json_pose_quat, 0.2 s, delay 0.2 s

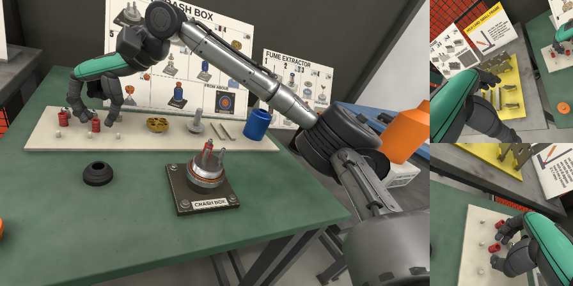R 643 -158 38, 0 0 -100, 68 74 0, 26, tips 15 26 124, 23 68 125, 6 68 125, -10 40 66, -22 39 60. L 469 84 285, 0 0 -100, -100 0 0, 96, tips 15 12 123, 21 -106 124, 4 -106 125, -13 -107 122, -28 -104 102. Base. Head -42 14. Camera 256 -62 264, 56 -65 -52, -61 -74 27
{"right": {"position": [0.643, -0.158, 0.038], "rotation": [0.002, -0.363, -0.932, 0.000], "gripper": 0.026, "thumb": [0.015, 0.026, 0.124], "index": [0.023, 0.068, 0.125], "middle": [0.006, 0.068, 0.125], "ring": [-0.010, 0.040, 0.066], "little": [-0.022, 0.039, 0.060]}, "left": {"position": [0.469, 0.084, 0.285], "rotation": [0.000, 0.707, -0.707, 0.000], "gripper": 0.096, "thumb": [0.015, 0.012, 0.123], "index": [0.021, -0.106, 0.124], "middle": [0.004, -0.106, 0.125], "ring": [-0.013, -0.107, 0.122], "little": [-0.028, -0.104, 0.102]}, "base": [0.000, 0.000, 0.000], "head": [-0.732, 0.243]}

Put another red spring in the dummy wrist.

{"right": {"position": [0.642, -0.158, 0.032], "ring": [-0.010, 0.041, 0.065]}, "left": {"position": [0.469, 0.083, 0.285]}}
